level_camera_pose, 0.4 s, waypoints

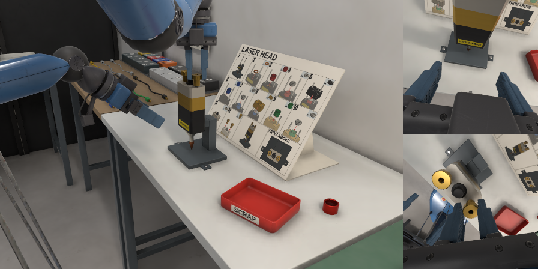R -12 210 850, 0 100 0, 100 0 1, 25. L -130 305 811, 66 65 38, 49 0 -87, 94. Base. Camera 453, 0 40 91, 100 0 0
R497552462500600500600500501025 L468576453566565538549500413094 B500500500

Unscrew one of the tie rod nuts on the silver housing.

R497552462500600500578500562016
